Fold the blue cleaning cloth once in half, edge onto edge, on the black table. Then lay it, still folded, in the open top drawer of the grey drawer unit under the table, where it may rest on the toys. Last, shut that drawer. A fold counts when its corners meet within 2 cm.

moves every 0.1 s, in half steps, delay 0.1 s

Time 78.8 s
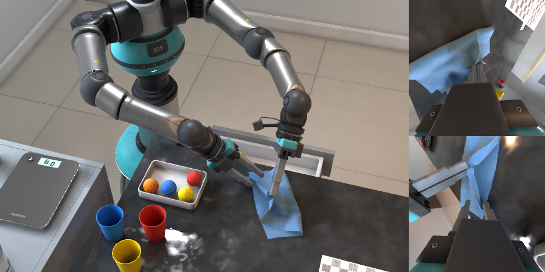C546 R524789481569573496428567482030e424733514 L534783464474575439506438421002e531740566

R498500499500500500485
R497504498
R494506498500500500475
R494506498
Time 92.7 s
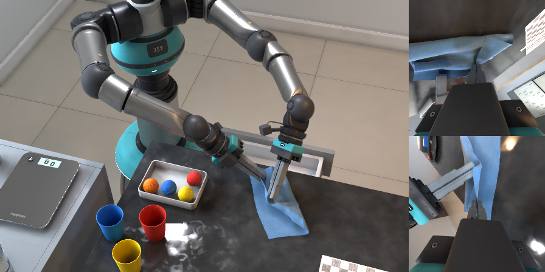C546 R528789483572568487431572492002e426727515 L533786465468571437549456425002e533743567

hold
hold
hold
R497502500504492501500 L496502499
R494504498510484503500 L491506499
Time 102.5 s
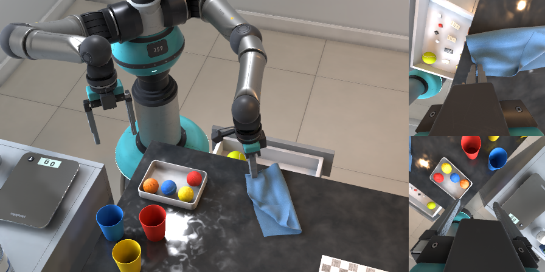C546 R437747483506598484405500468080e378704528 L524793490511599497516495401003e521732560

hold
L499510502
hold
hold
L499508502
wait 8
L500510500
hold
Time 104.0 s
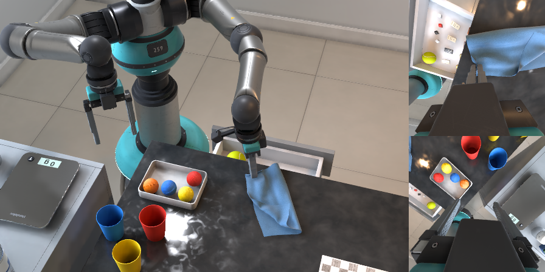C546 R437747483506598484405500468080e378704528 L524793491511599497516495401003e521732560

hold
L499492502
L499472502
L500452500
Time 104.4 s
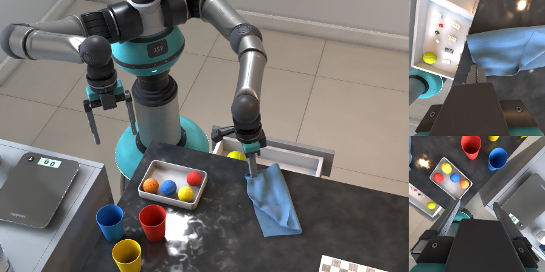C546 R437747483506599484405500468080e378704528 L524792491511599497516495401003e521732560

L500440500
L502430497496502499500
L502422494490502497500
L502416494488502496500
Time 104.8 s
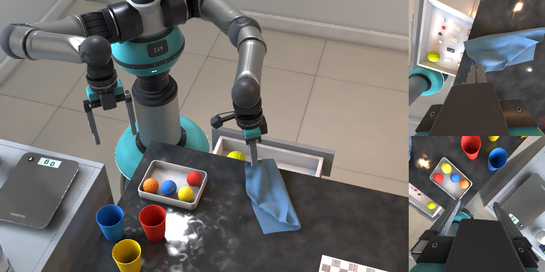C546 R437747483506599484405500468080e378704528 L524778490512599495515493401003e520726560

L502412494490502497500
L501412496490500497500e493452512
L500412497488500496500e495452514
L499414502490502497500e493456517
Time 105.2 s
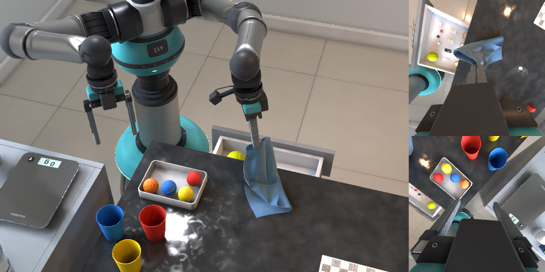C546 R437747483506598484405500468080e378704528 L524759489514598486514484402003e520717563

L498416506491502499500
L497414510490500497500
L496418512490500497500
L499434512494500498500
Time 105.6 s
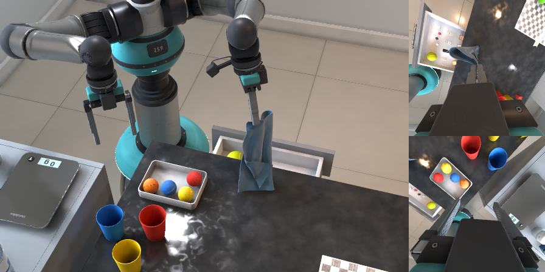C546 R437747483506599484405500468080e378704528 L524741491516596478513476404003e519708566

L500454507497500498500
L499476504
hold
hold
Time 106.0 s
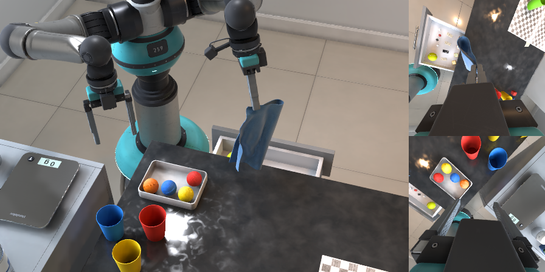C546 R437747483506598484405500468080e378704528 L524732492517596476512473404003e517703568

hold
hold
hold
hold
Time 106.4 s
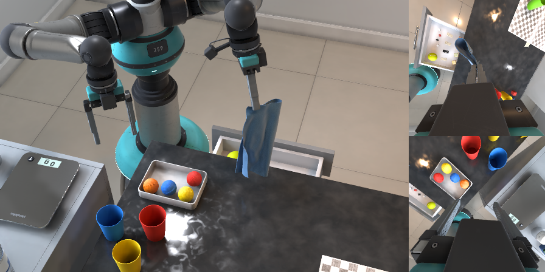C546 R437747483506598484405500468080e378704528 L524732492517596476512473404003e517703568

hold
hold
hold
hold
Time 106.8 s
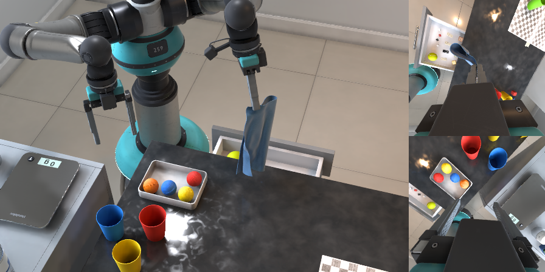C546 R437747483506598484405500468080e378704528 L524732492517596476512474404003e517703568

hold
hold
hold
hold
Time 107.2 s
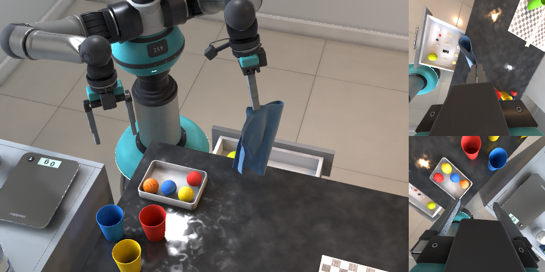C546 R437747483506598484405500468080e378704528 L524732492517596476512474404003e517703568

hold
hold
hold
hold
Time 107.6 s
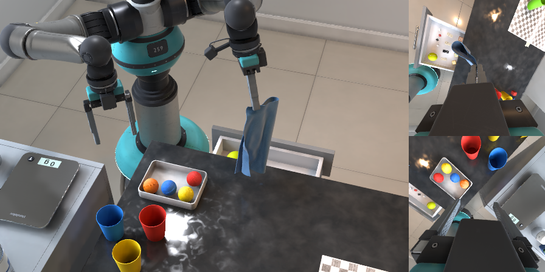C546 R437747483506598484405500468080e378704528 L524732492517596476512474404003e517703568

hold
hold
hold
hold
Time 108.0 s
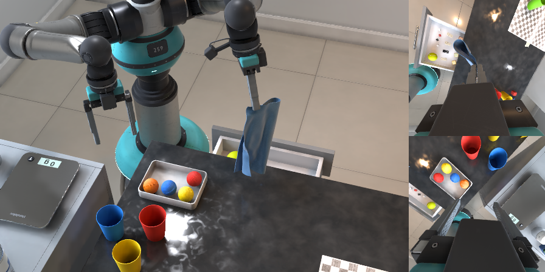C546 R437747483506598484405500468080e378704528 L524732492517596476512474404003e517703568

hold
hold
hold
hold
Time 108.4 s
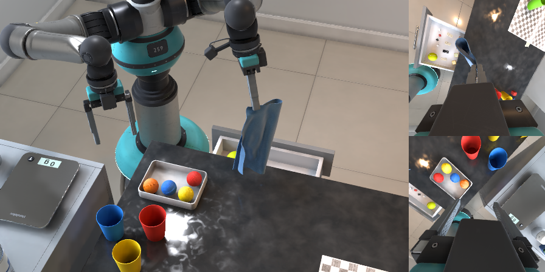C546 R437747483506598484405500468080e378704528 L524732492517596476512473404003e517703568

hold
hold
hold
hold
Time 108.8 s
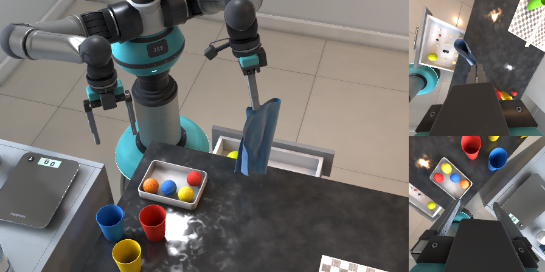C546 R437747483506598484405500468080e378704528 L524732492517596476512473404003e517703568

hold
hold
hold
hold
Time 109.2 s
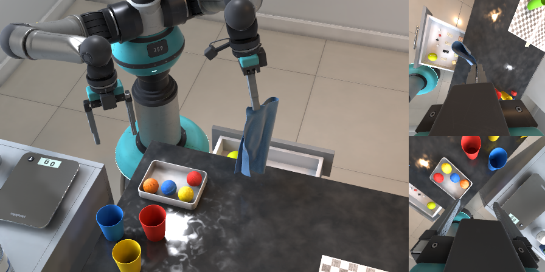C546 R437747483506598484405500468080e378704528 L524732492517596476512473404003e517703568

hold
hold
hold
hold
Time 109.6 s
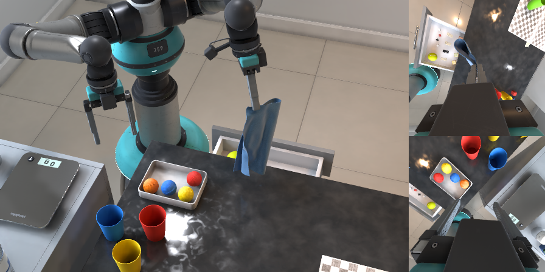C546 R437747483506598484405500468080e378704528 L524732492517596476512474404003e517703568

hold
hold
hold
hold
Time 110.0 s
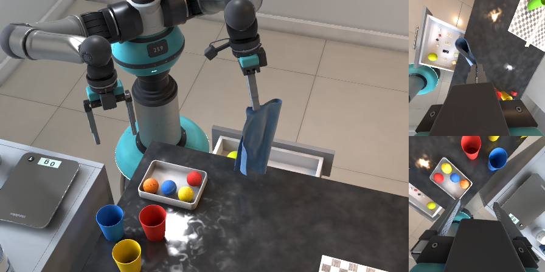C546 R437747483506598484405500468080e378704528 L524732492517596476512474404003e517703568

hold
hold
L498500499498506499500
L498500496498510499500
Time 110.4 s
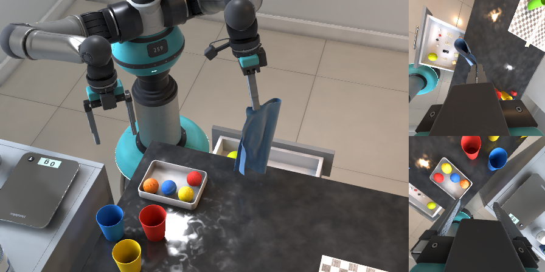C546 R437747483506598484405500468080e378704528 L524732492517595476512473404003e517703568

L496500495500516497500
L492500494501522496500
L490500493502528494500
L491500491502532494500
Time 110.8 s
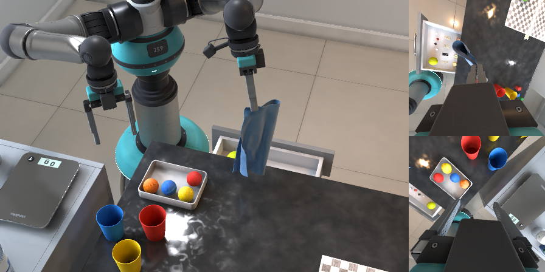C546 R437747483506598484405500468080e378704528 L522732491516595473498473404003e518703568

L490500490500534493500
L489500492500536493500
L489500492501538491500
L489500492501538491500
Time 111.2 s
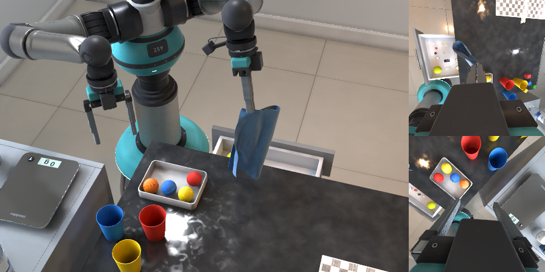C546 R437747483506598484405500468080e378704528 L520732489513595470471475408003e518704568

L487500491500538493500
L489500492500536493500
L490502490501536491500e494496498
L487502491501536491500e491496499
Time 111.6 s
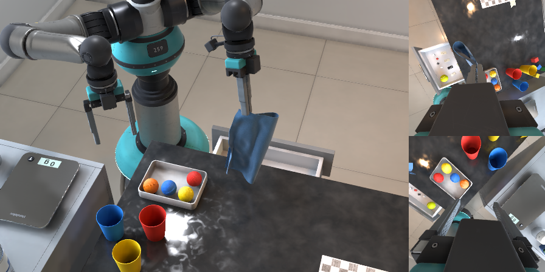C546 R437747483506598484405500468080e378704528 L518732487510594468445478419003e518704568

L487500491500536493500
L489500492500536493500
L489500492501538491500
L489500492501536488500
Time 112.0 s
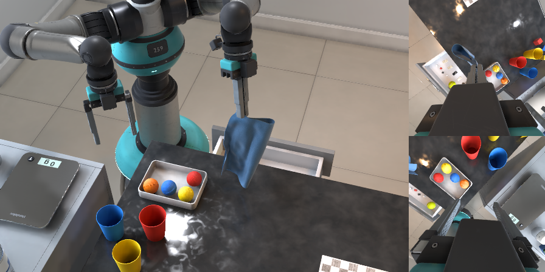C546 R437747483506599484405500468080e378704528 L515733485507594466424483437003e516704567

L489502492499536487500
L489502492499534487500
L491502491499534487500
L490502490501534486500
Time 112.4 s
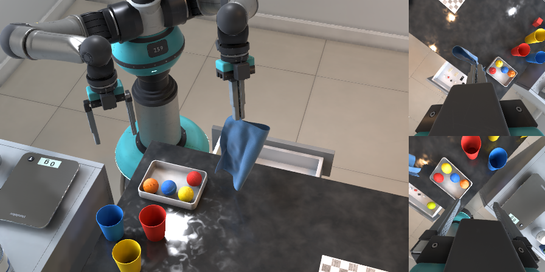C546 R437747483506598484405500468080e378704528 L513733483506593465409491460003e515705566

L489502492501534486500
L489502492499536487500
L489502492499536487500
L489502492499534487500
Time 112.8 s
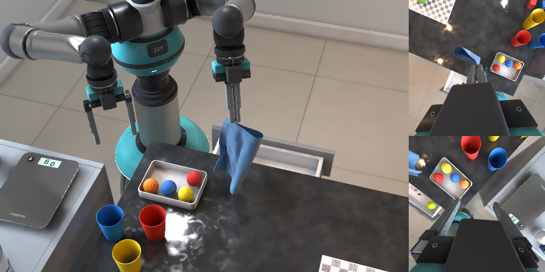C546 R437747483506598484405500468080e378704528 L510733481506593463401500486003e513706565

L487500491498534486500
L490502490499536484500
L493502492501534486500
L493504492499534487500
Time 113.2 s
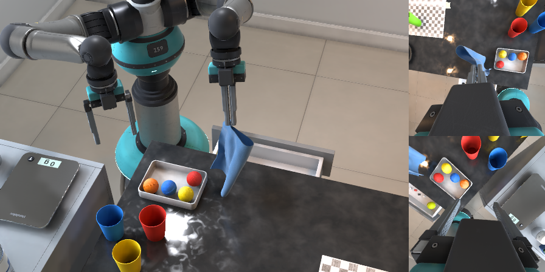C546 R437747483506598484405500468080e378704528 L508734480506592461401511512003e512706564

L495508494500530490500
L498518493501524491500
L506536495506514495500e501510496
L520554497510504497500
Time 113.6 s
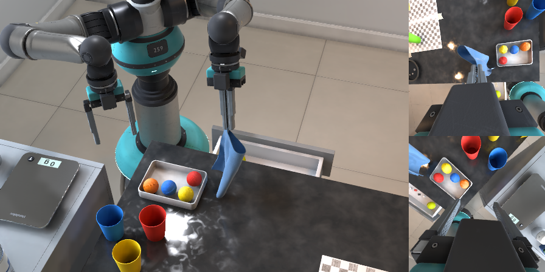C546 R437747483506598484405500468080e378704528 L507737478504592461407518532003e512708563

L532558496
L541556498504498498500
L547550500504498498500
L547548500502500497500
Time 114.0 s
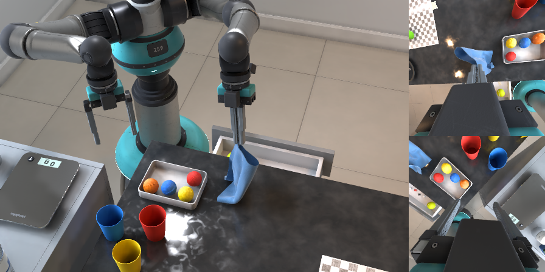C546 R437747483506598484405500468080e378704528 L514749478506594466407518533003e516713562

L551548498
L551548498501500498500
L548548498502498497500
L550548497501498496500
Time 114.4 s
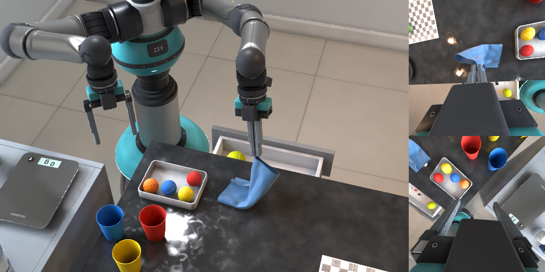C546 R437747483506598484405500468080e378704528 L525760477507594467408519533003e521718563

L548544498501500496500
L548544498500500497500
L546542499498498496500
L547540497496498495500
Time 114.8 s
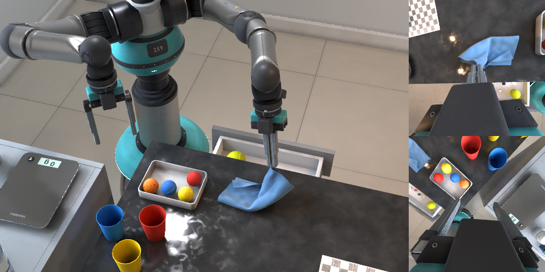C546 R437747483506598484405500468080e378704528 L536770477510594467408521533003e524724563

L544538497495500494500
L546538499494500495500
L547538500494500495500
L546538499495500494500e515516506
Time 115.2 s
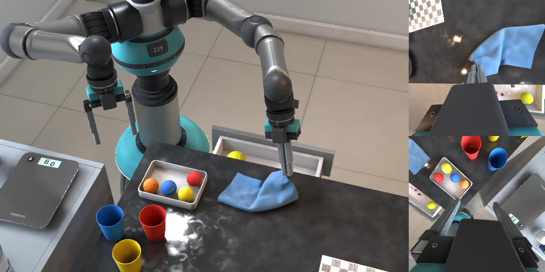C546 R437747483506598484405500468080e378704528 L546778477514592464409526531003e528729565

L541536498495498494500e510514503
Re503494502 L538530498495498496500e508516503
L531528498495500496500
L526526499
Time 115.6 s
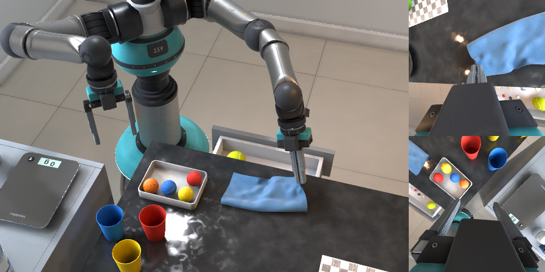C546 R437747483506598484405500468080e378704528 L555785476517590461409530530003e531733566

L523526499498500496500
L518522499
L513514499497500498500
L503504500498500499500
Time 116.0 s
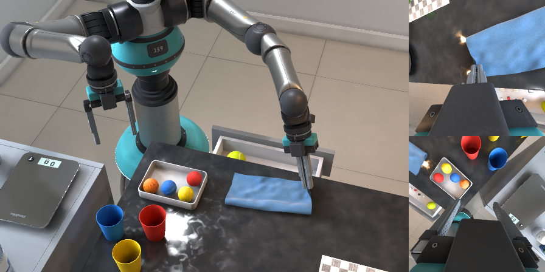C546 R437747483506598484405500468080e378703528 L559791476519589459410533529003e532736566

hold
hold
hold
L504502498
L505506496500500500522
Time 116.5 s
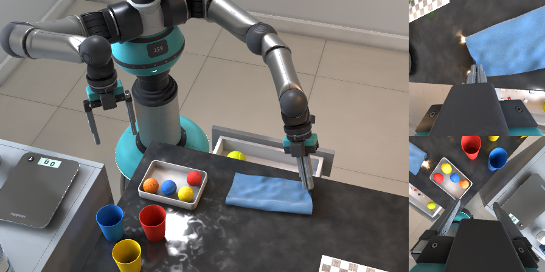C546 R437747483506598484405500468080e378703528 L559791476520589459410533529003e532737567

L503506500
hold
hold
hold
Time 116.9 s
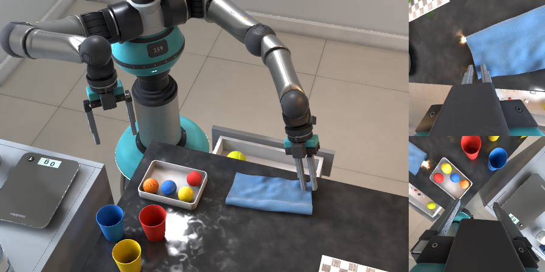C546 R437747483506598484405500468080e378703528 L560791476520589459410533529022e531737566

L500504500
L500500500
L500486500
L500468500498500499500
L496450499496500499500
